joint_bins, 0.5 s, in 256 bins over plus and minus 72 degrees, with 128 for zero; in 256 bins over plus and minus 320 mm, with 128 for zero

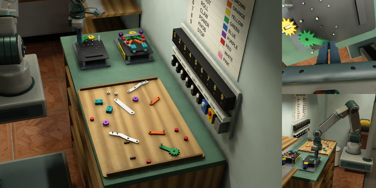R joints -83 34 -51 121 39 43 23, 375 280 93, 0 0 -100, -29 -96 0, 4. Torso joints 480. Base. Camera 127 -1375 1038, 26 76 -60, 95 -30 3

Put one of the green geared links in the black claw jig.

129 129 129 128 129 127 127 0 128 128 128 128
